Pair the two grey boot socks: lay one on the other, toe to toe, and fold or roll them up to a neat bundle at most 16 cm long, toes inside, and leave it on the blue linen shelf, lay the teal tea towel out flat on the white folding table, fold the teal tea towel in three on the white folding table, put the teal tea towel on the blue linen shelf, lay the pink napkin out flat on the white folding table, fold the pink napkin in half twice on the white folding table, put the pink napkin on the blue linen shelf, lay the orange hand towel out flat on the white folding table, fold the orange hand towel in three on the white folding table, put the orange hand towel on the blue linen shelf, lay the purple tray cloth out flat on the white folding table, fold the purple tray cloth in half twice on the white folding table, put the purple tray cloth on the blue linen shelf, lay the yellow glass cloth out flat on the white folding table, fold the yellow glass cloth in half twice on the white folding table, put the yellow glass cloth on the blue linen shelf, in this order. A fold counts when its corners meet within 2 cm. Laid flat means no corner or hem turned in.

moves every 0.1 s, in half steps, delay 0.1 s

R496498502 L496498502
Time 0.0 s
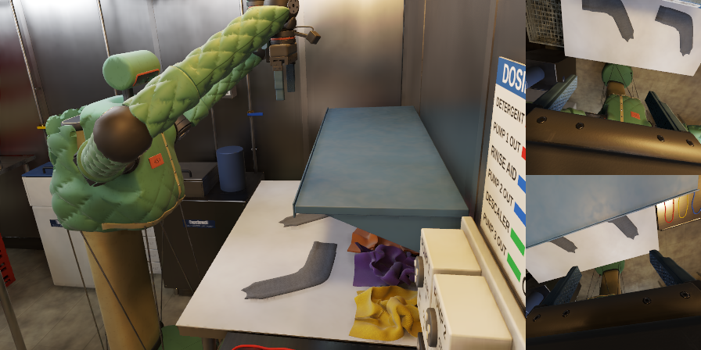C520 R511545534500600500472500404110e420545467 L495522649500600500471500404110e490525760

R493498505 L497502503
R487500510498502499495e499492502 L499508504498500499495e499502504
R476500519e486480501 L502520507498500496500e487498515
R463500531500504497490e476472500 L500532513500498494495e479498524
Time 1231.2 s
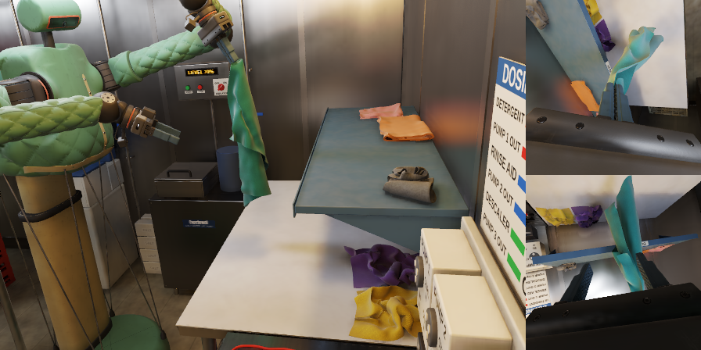C520 R431574556586550513485500599070e287541470 L476524575546588489442539571002e452505705

hold
hold
hold
hold
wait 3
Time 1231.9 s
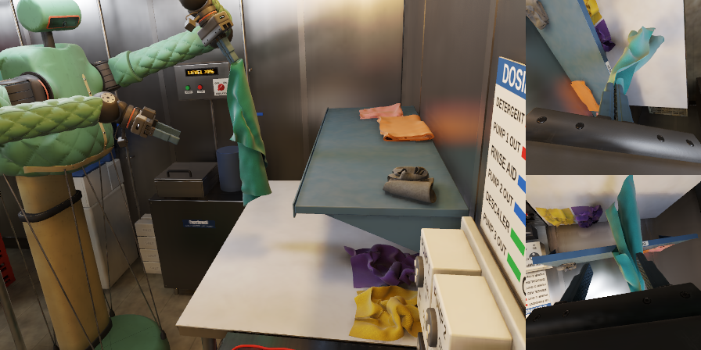C520 R431574556586550513485500599070e287541470 L476524575546588489442539571002e452505705

hold
hold
hold
hold
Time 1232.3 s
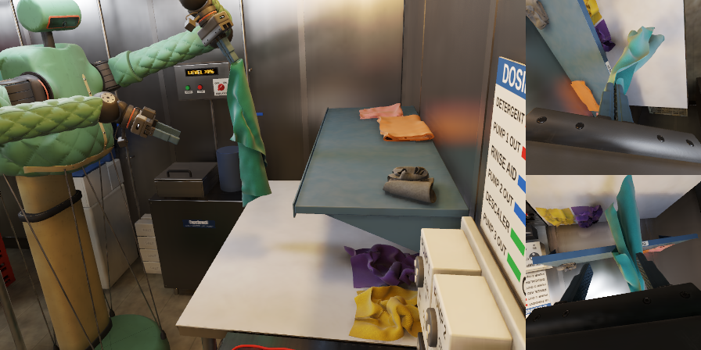C520 R431574556586550513485500599070e287541470 L476524575546588489442539571002e452505705

hold
hold
hold
hold
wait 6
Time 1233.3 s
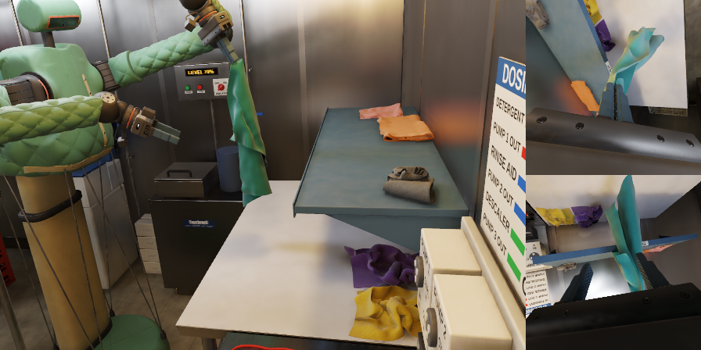C520 R431574556586550513485500599070e287541470 L476524575546588489442539571002e452505705

hold
hold
hold
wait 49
L497496503500498500500
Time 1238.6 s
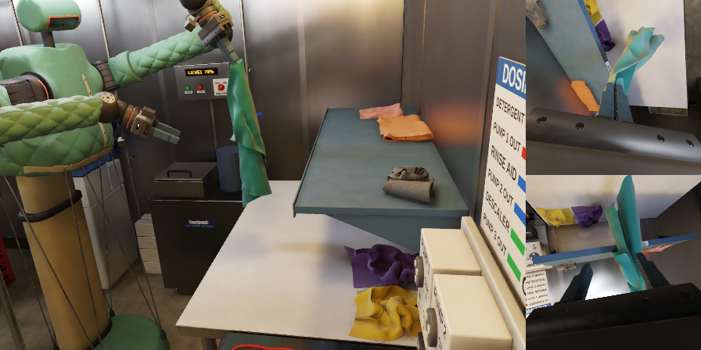C520 R431574556586550513485500599070e287541470 L476524575546588489442539571002e452505705

R499498504500500500503
R500498503 L497496503499496502500
R500496503 L499496504499494502500
R500494503500502500495 L499496504499492502500
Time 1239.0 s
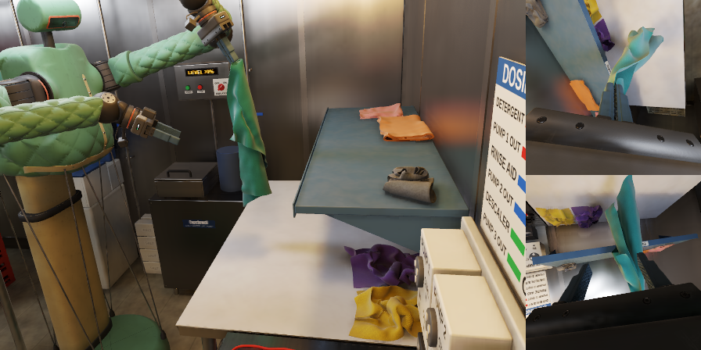C520 R432574556586550513485500599073e287541470 L476524575546588490440539570002e451505704

R502494504498502499493 L497496503496490502500
R502494504 L499496502496490502500
R502494504500502500500 L499498502497488503500
R502492504 L497498503496486505500
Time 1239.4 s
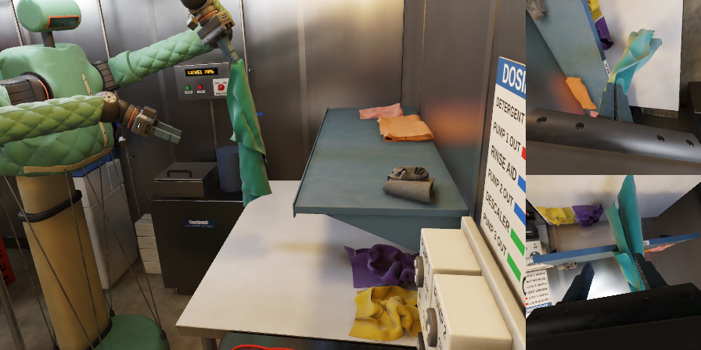C520 R432574556586550511487500599066e288541470 L477524575545589492434539565002e451505703

R502492504500502500496 L499496502495486503500
R503492505 L499496502495484503500
R503492505500502500500e516494500 L499496502495482503500e497508476
R502492504 L500496503495482503500
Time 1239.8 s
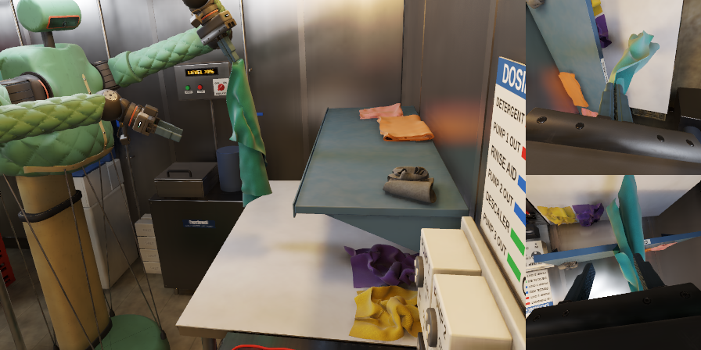C520 R433573557586550511488500599062e289540470 L477524574543590494426539555002e451505701

R502490504500502500496 L500496503493482505500
R505492504500504500500 L500496503493482505500
R506492505500504500497 L502496501495482503500
R506492505 L502496501493480502500
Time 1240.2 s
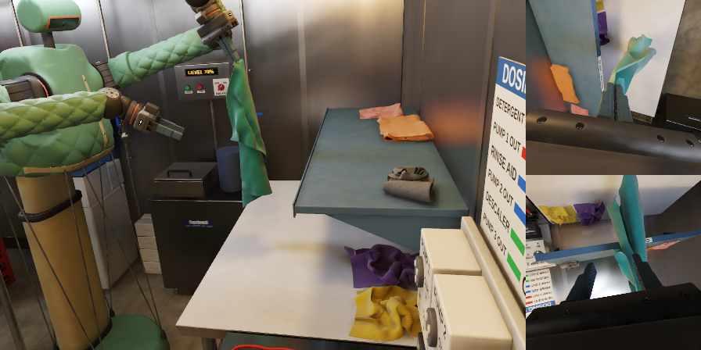C520 R434571557586550509490500600055e291539471 L477524574541591496418539543002e451506700

R505492504498502499500 L500496503492480503500
R503492505 L500496503492480503500
R502492507500502500495 L500496503493480502500e497502479
R503492505500504500500 L500498503493482502500e493484484
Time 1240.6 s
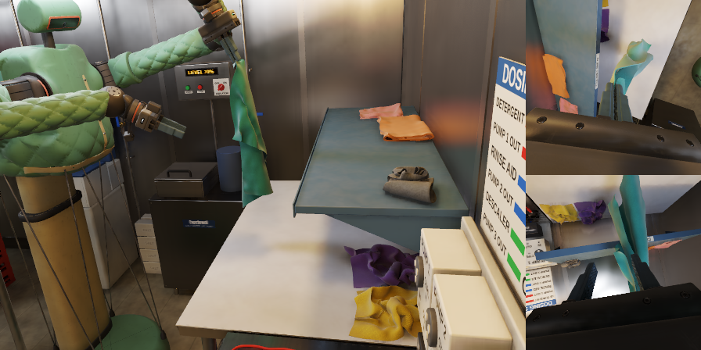C520 R436570557586550507491500600050e293539471 L478524573540592497412539528002e451507698

R503490505 L500496503493482502500e489474488
R503490505500502500500 L497496503493482502500
R503492505500502500496 L497494503493482502500
R503494505500502500500 L500496503493482502500
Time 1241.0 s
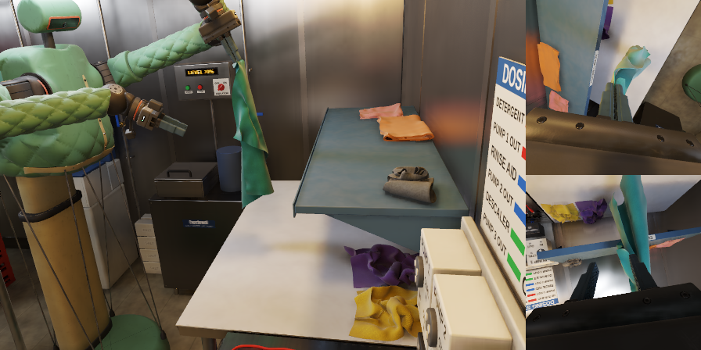C520 R437569557587550506494500600046e295539471 L478524573539592498409539514002e450502698

R503494505500502500500 L502498501493482502500
R503492505500502500500 L502498501494484500500e498504480
R503492505500502500496 L500496503494486500500
R502494504498502499500 L499496504494486500500
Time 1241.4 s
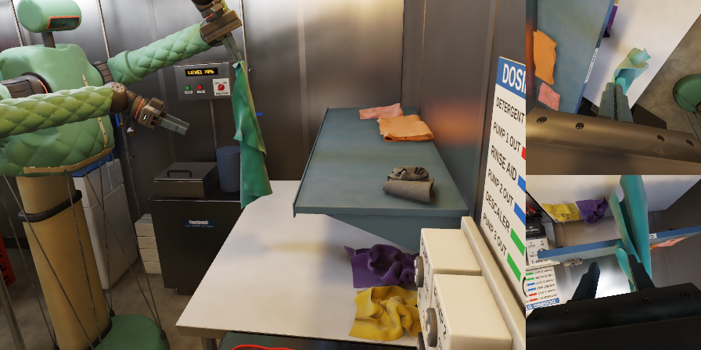C520 R438568558587550504495500600042e297538471 L479524573538592498408538501002e450502697

R500494506498502499500 L499498504494486500500
R500494506500502500500 L497496503494488500500
R502494504 L497498503496490499500
L500498503496492499500
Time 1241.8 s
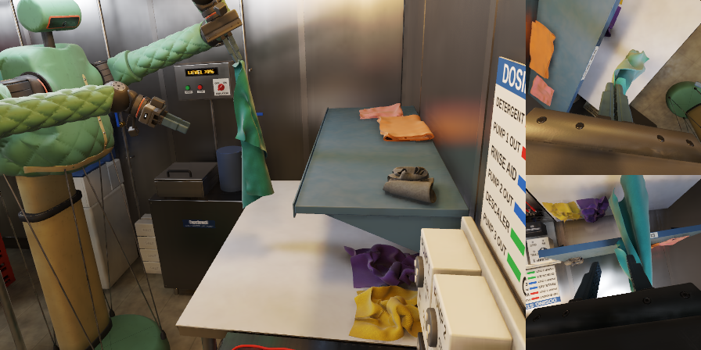C520 R439568558587550503496500600042e299538471 L479524573538593498408537490002e450503697

R502496504500502500503 L499496504497494500500
R500494506
R498494506500500500495 L499496504498498499500
hold
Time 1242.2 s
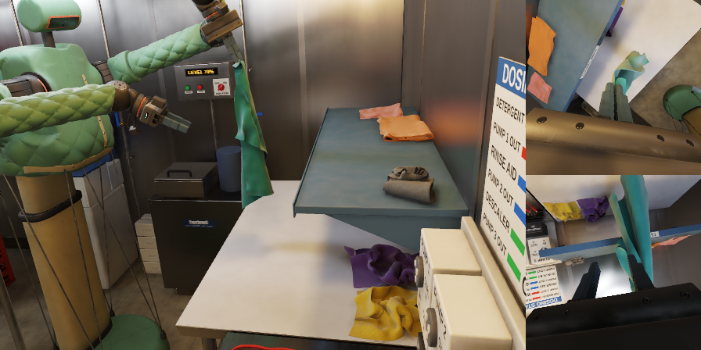C520 R439567558587550502497500600045e300538471 L480524573538592498408538487002e450503697

R499496504
hold
hold
hold
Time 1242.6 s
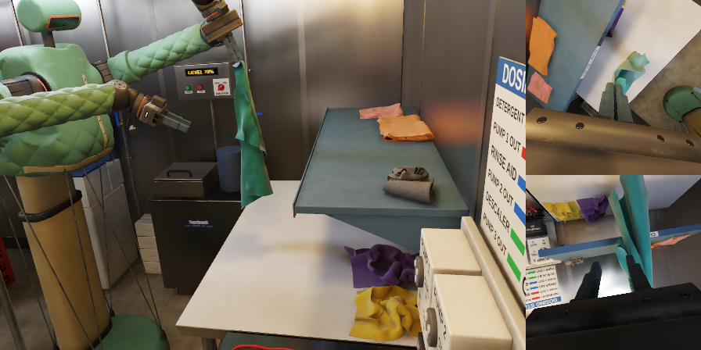C520 R439567558587550503497500600040e300537471 L480524573539592498409538486002e450503697

hold
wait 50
R503498505498502499500
R511500509500506497505
R524502515500508494500
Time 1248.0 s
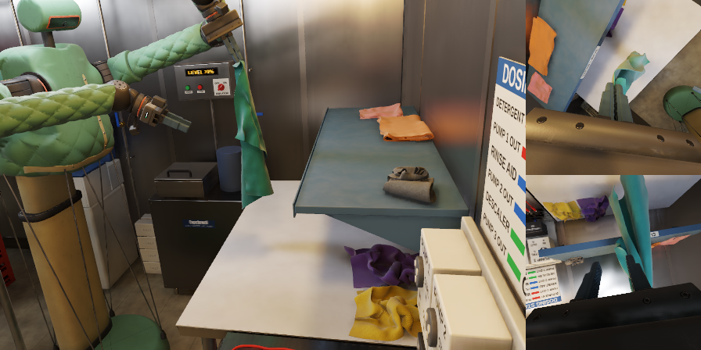C520 R440567558587549502498500600040e301538471 L480524573539592498409538486002e450503697

R535502517498510493503
R543500518499512492500e568506513
R547500519499514492500 Le497506482
R547498519498514490500
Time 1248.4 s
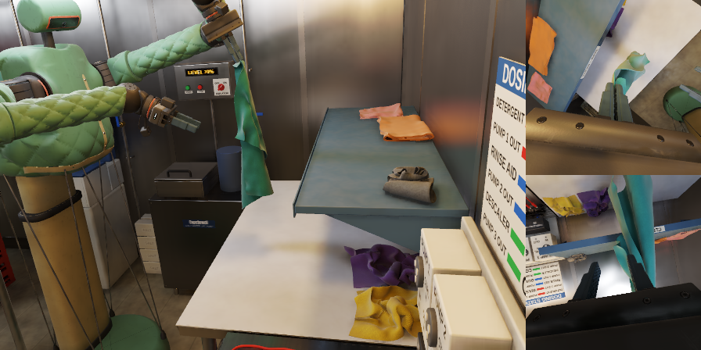C520 R447568561589545495505500600043e312539473 L480524573539592498409538486002e450504697

R548498517498512490500
R545504512498510493500
R543502505500508494500
R541506501500506494500
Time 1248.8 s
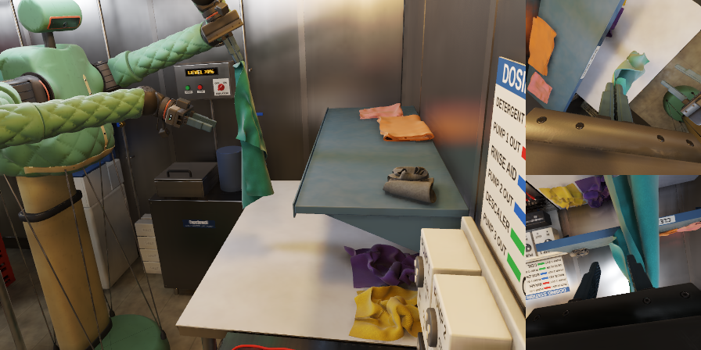C520 R458569563591540487514501599043e326540476 L480524573539592498409538486002e450503697

R543512499498504496500
R544512501498504496500
R543514499498504496500e540516515
R543514499498504496500
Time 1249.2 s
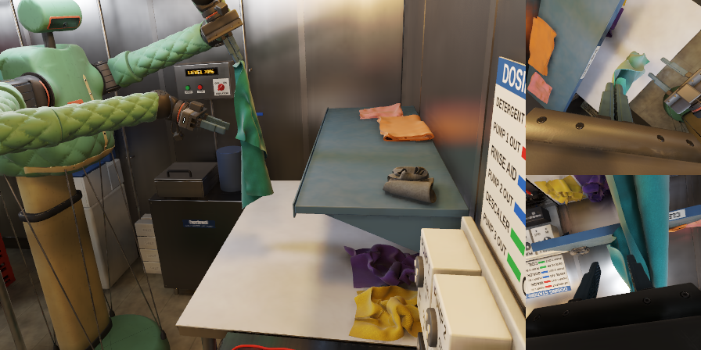C520 R468572563591537483518501598043e334543479 L480524573539592498409538486002e450503697

R537508500
R527504499500502497500
R515502497
R506500500 L495496503
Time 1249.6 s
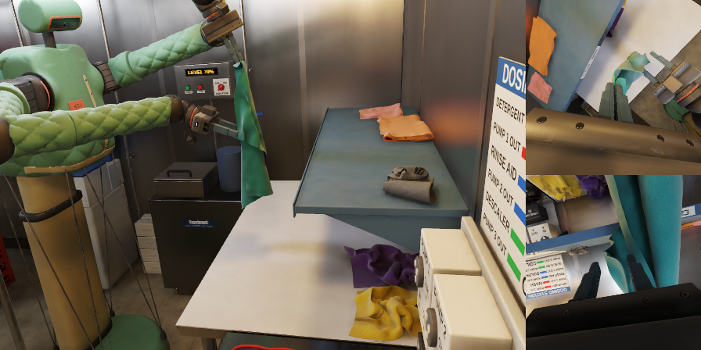C520 R477575562592535481520501598043e340545482 L480524573538592498409538486002e450503697

hold
hold
hold
hold
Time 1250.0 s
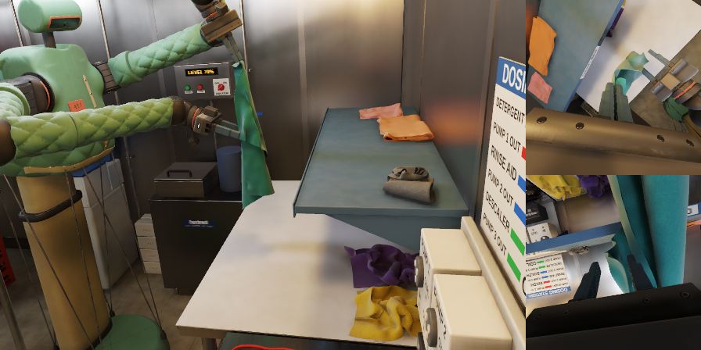C520 R477575561592534481520501598043e340546482 L480524573539592498409538486002e450503697

hold
hold
hold
hold
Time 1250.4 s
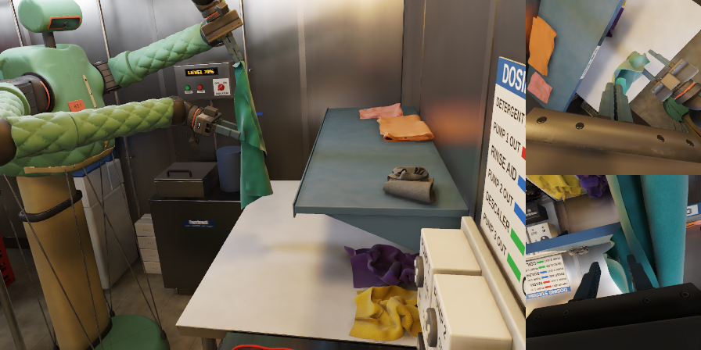C520 R478575562592534481520501598043e340546482 L480524573538592498409538486002e450503697

hold
hold
hold
hold
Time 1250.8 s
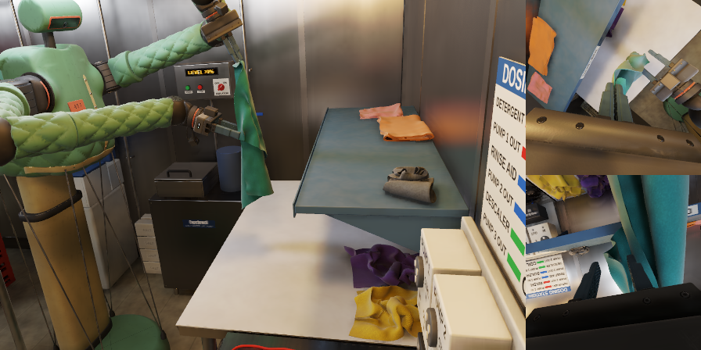C520 R477575561592534481520501598043e340546482 L480524573539592498409538486002e450503697

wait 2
R497496503500500500494
hold
Re507500504
R499496502
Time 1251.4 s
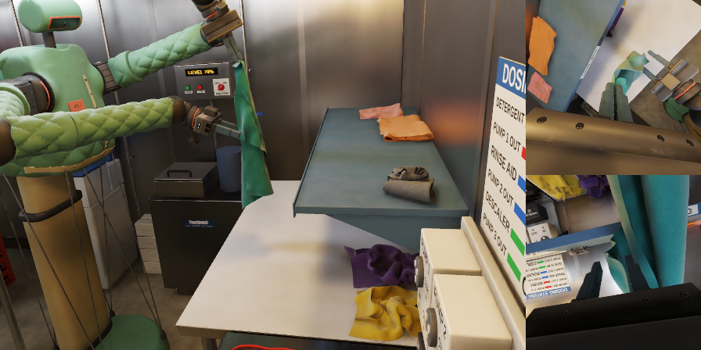C520 R477575561592534481520501598037e340546482 L480524573539592498409538486002e450503697

hold
hold
R499496504500500500485
hold
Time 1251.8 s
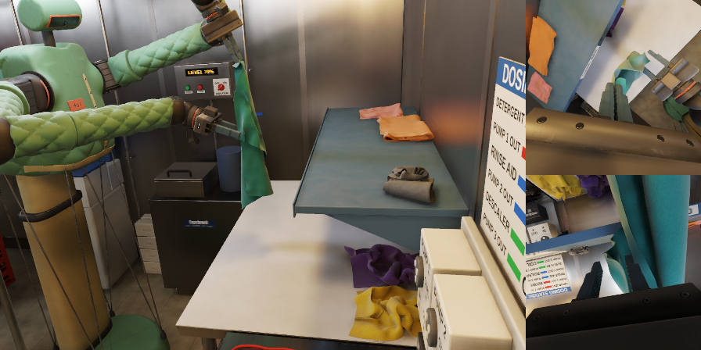C520 R478575561592534481520501598037e340545482 L480524573539592498409538486002e450502697

R497498503
hold
R497498503498500499486
R500496503
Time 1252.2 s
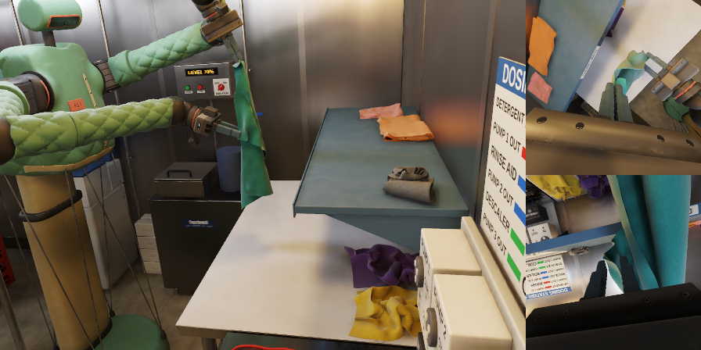C520 R478576561592534481520501598022e340546482 L480524573539592498409538486002e450502697

R500496503500500500500
hold
hold
R497496503500500500495
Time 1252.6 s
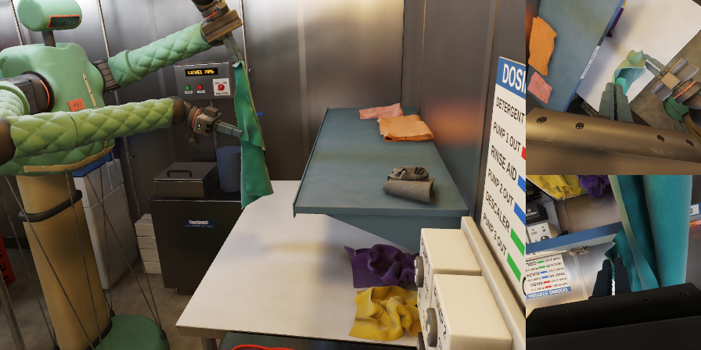C520 R478576561592534481520501598006e340546482 L480524573539592498409538486002e450502697

hold
hold
R499498504
hold
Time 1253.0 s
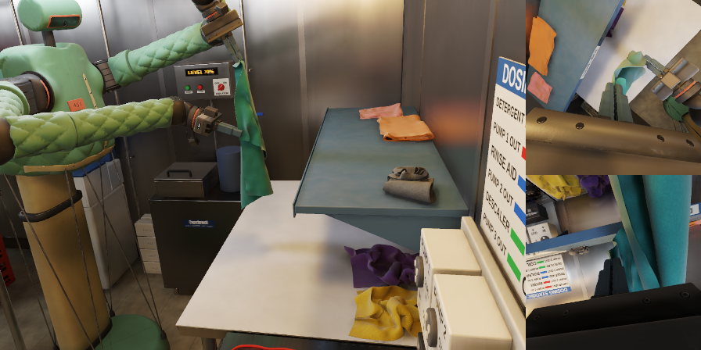C520 R478576561592534481520501598002e340546482 L480524573539592498409538486002e450502697

hold
hold
hold
hold
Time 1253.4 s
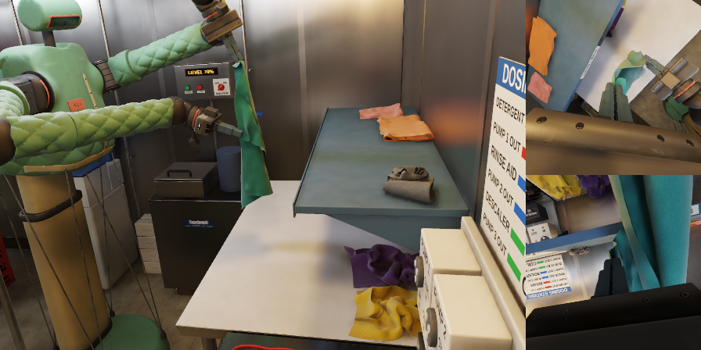C520 R478576561592534481520501598002e340546482 L480524573539592498409538486002e450502697

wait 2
R496494505499500502500 L498496506502502501500
L498496512502506501500
R495494506497500503500 L498498514502508501500
R495494506496498505500 L499498517503510500500
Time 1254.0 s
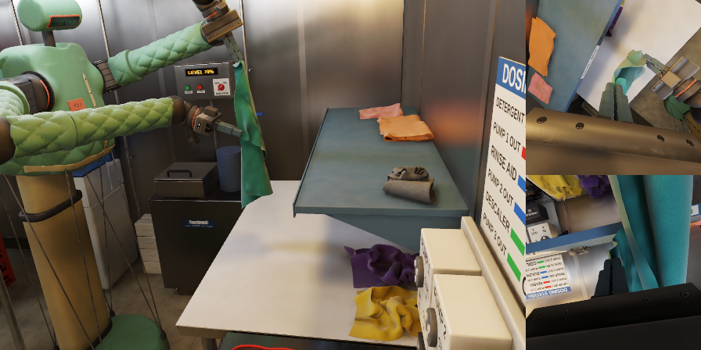C520 R478575561592535481520501598002e340545482 L480524573538593498408537488002e450502698

R495494506496498505500 L499498520506512500500
R495494506496498505500 L499498523506514500500
R494492508493498505500 L499498523506516500500
R492490509492496506500 L500498524506518500500
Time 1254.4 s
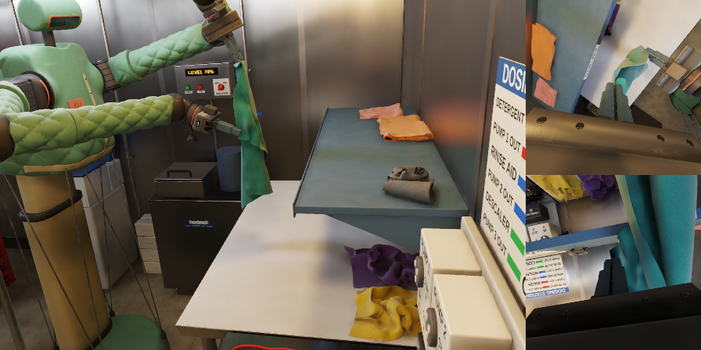C520 R477575562591537481519504598002e340544482 L480524577538593498407538498002e451503702

R492490509492496506500 L499498526507518501500
R491490508492496506500 L499498528507520501500
R491490508491496508500 L498500530508522499500
R491486508491496508500 L498502530507522498500
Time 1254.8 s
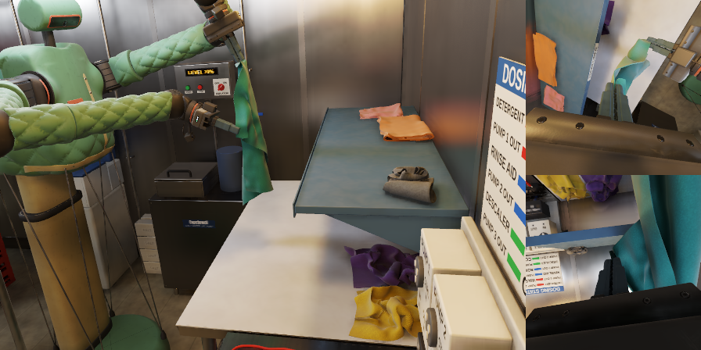C520 R475574563590540481516511598002e340541482 L480524582537593497408537513002e451503707

R492486509490494505500 L500502531507520498500
R491488508490494505500 L501502533507520498500e504508517
R491488508489494507500 L498502530507522498500
R491488508489494507500 L497502529507522498500
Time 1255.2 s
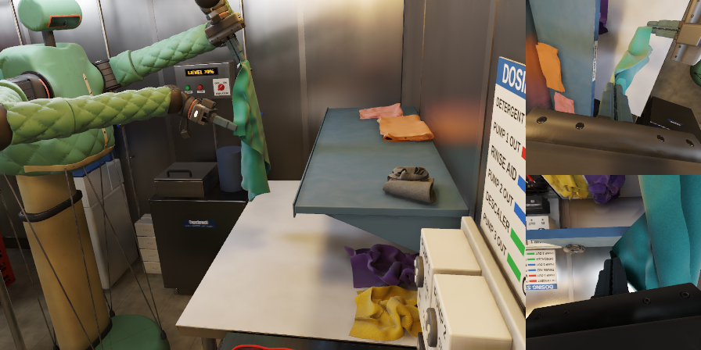C520 R474572564588543482511518598002e340538482 L481526588538592496412537530002e452504713

R491490508490492505500 L497502529506520500500
R491490508490492505500e506486505 L497502529506518500500
R492490509490492505500 L498500527504518498500
R491490511489492507500 L495502525505518497500e503508515
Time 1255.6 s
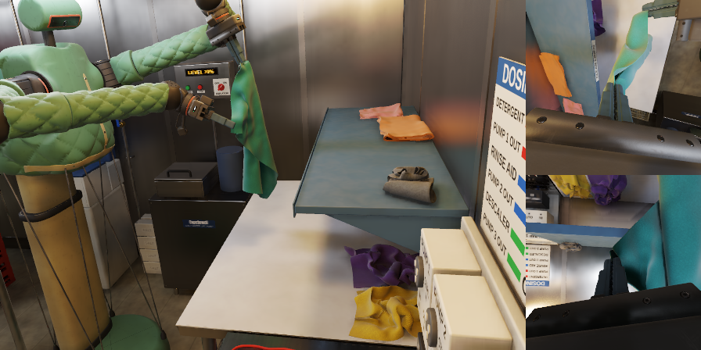C520 R472570564587545483505526596002e339534482 L481527593538592495418536544002e453505719

R491490511489492507500 L494502526505518497500
R492490512489490507500 L494504526504518498500
R492490512488490505500 L495506525504518501500
R492486512488490505500 L496506526506516500500
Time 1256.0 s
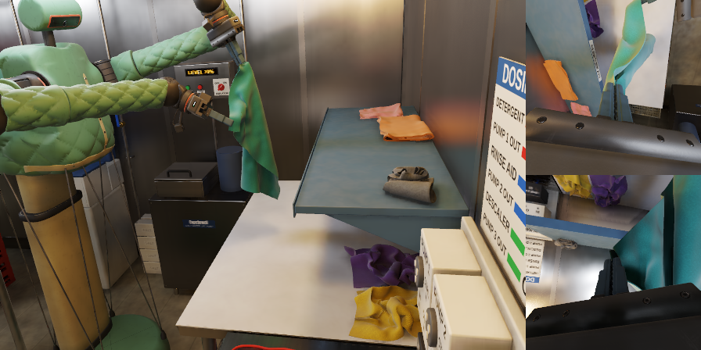C520 R471568566586548485498533594002e339530482 L480528598539592493426536557002e453505726

R492488512488490505500 L494508526504516498500
R492490512486490504500 L492508528504518498500
R491492513486490504500 L492508528506518500500
R493490515485488505500 L492508528506518500500
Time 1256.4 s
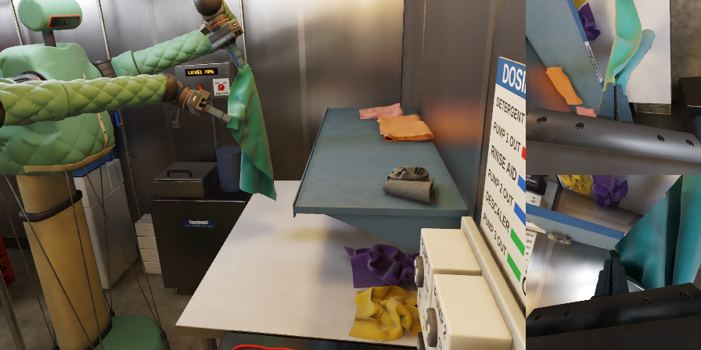C520 R470567568586550487489542590002e339527482 L479530603539592491434534567002e453507732

R493490515485488505500 L492510528506518500500
R491490513485488505500e510484506 L492510528506518500500
R491490513483488504500 L492512525506518500500
R491488513483486504500 L489510525504518498500
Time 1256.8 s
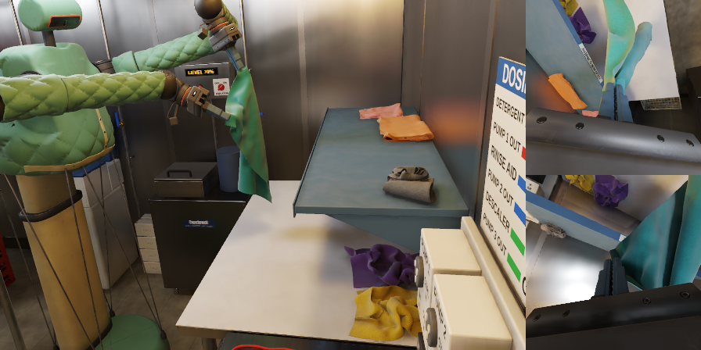C520 R468565570585552489480551584002e339524483 L478533608538592490444531577002e453509737

R491490513486486504500 L489510528504518498500
R490488512486486504500 L489508528505518497500
R488490514483486504500e506482505 L492510528505518497500
R490490515485486505500 L492510525504518498500
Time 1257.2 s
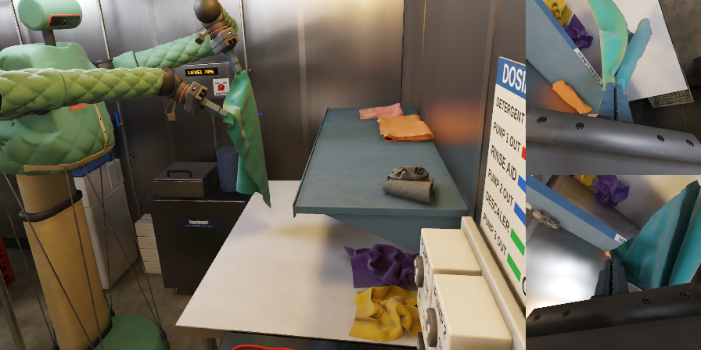C520 R467563572584553491470560575002e338520483 L476536613538592488456529585002e453511744

R493490515485486505500 L492510525506518500500
R493492515485484505500 L491512526505520497500
R491494513485484508500 L491514526505520497500e498514524
R490494515484486510500 L492518528504522498500
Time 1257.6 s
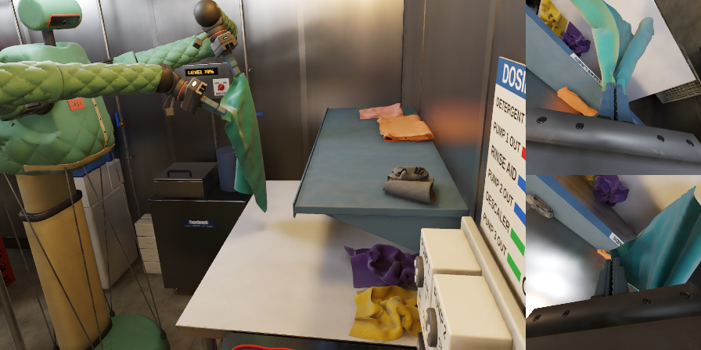C520 R465562575583555494460566563002e338516483 L475539618538592487469526591002e452514750

R487494518482484509500e515474513 L491520529505524497500
R489492519479484509500 L490522533504524495500
R490494518477484509500 L489522535504526495500
R492494519478484507500 L490524533505526497500
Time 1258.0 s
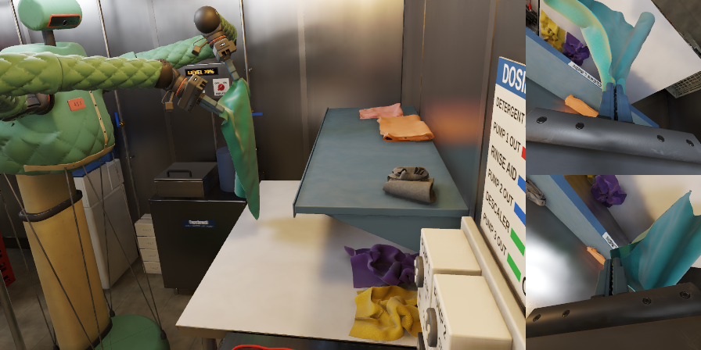C520 R463561577580560496449571549002e338510485 L473544624538591484485523596002e451516758

R492494519476484506500 L490526531507526495500
R490492518476484506500 L489526528505526494500
R489492517476486506500 L492524528504526495500
R490492515479488506500e518476518 L491522523503522497500
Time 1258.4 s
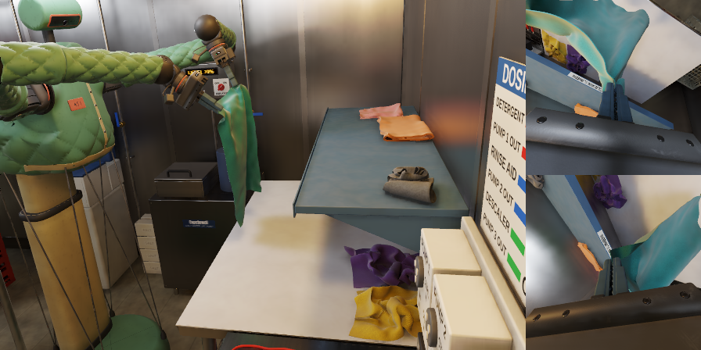C520 R462561581578563495441575529002e340505487 L472550630537591480506519598002e449521766

R491492513480488504500 L491522523502520494500e492520525
R492494512485490503500 L492518522502518494500
R492494509486492501500 L494512519503514497500
R495496506489494501500 L494510510501510498500
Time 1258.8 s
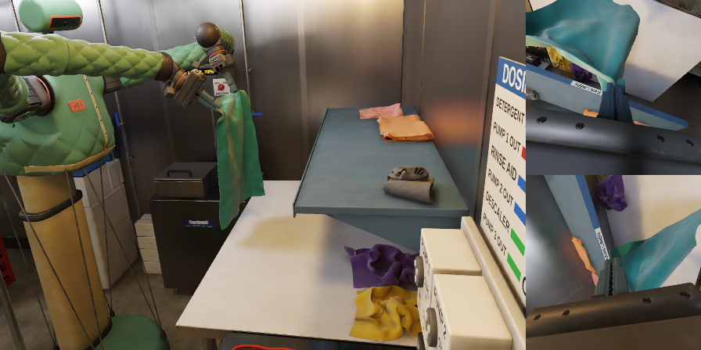C520 R460559584576564492437576513002e342500490 L470555635537590476521517596002e446524773

R497496503493496502500 L496506505500508500500
L496500502500504500500
hold
R496498502
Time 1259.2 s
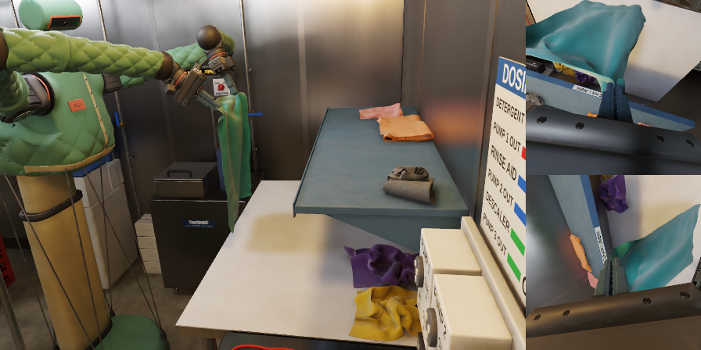C520 R460559584576565491436576507002e343498491 L470557637536590475527516595002e446525775

hold
hold
hold
hold
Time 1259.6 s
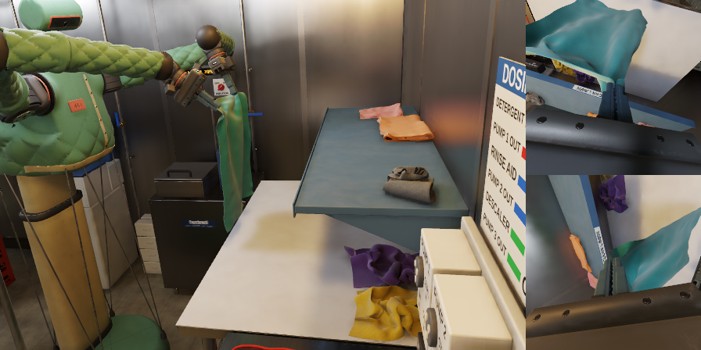C520 R460559584576565491436576507002e343498491 L470557637536590475527516595002e446525775

R497496500 L496498499
hold
hold
R496498502
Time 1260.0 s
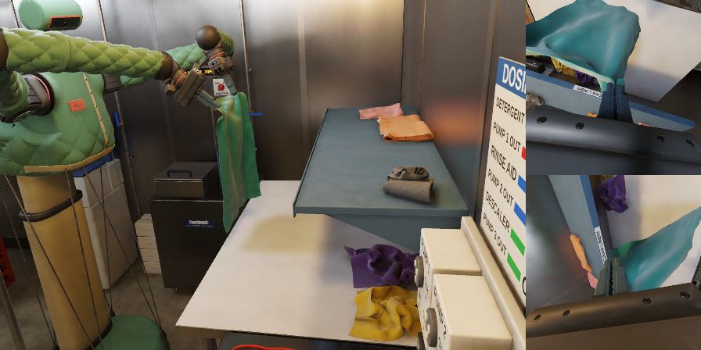C520 R460559584576565491436576507002e343498491 L470557636536590475527516595002e446525775

hold
hold
hold
hold
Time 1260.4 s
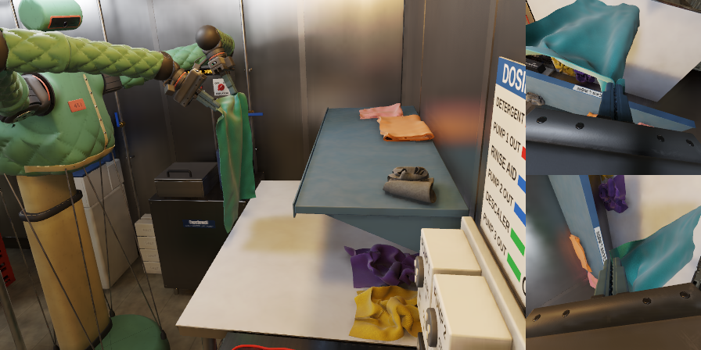C520 R460559584576565491436576507002e343498491 L470557636536590475527516595002e446525775

hold
hold
hold
hold
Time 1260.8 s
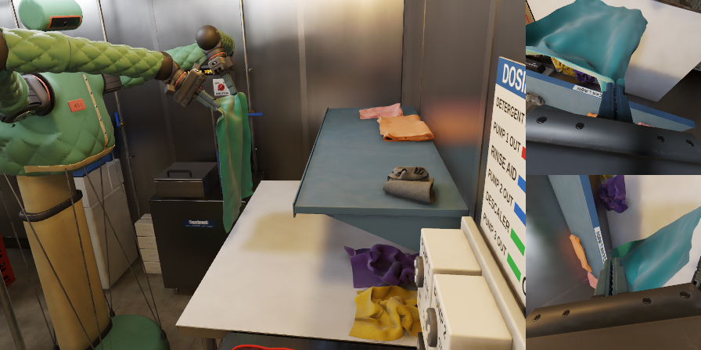C520 R460559584576565491436576507002e343498491 L470557636536590475527516595002e446525775

hold
hold
hold
hold
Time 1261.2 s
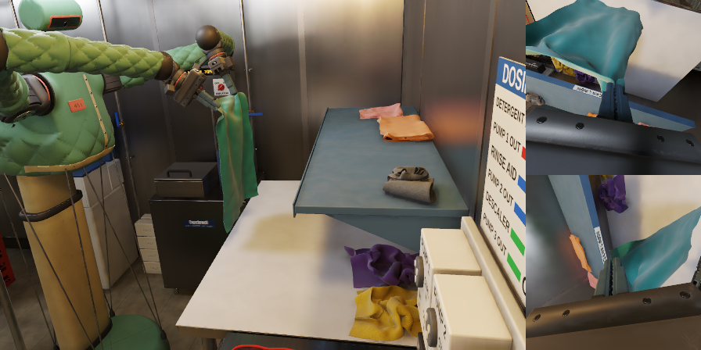C520 R460559584576565491436576507002e343498491 L470557636536590475527516595002e446525775

hold
hold
hold
hold
